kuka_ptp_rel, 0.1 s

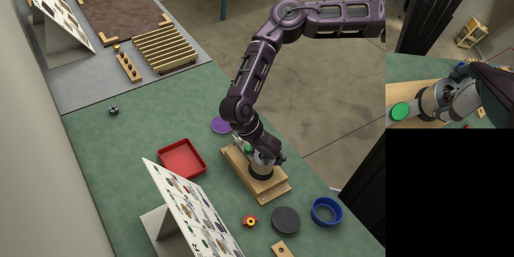R joints 84 44 -110 77 129 -75 -112, 446 -191 103, 0 0 -100, -66 75 0, 51, tips 15 7 104, 21 70 105, 5 71 105, -8 36 47, -18 35 43. Torso joints 796. Base. Camera 873 152 861, -31 -54 -78, -87 50 0

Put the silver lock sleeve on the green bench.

PTP_REL {A1 0.18, A2 0.14, A3 0.08, A4 0.23, A5 -0.02, A6 -0.13, A7 0.19}
GRIP(37.6)
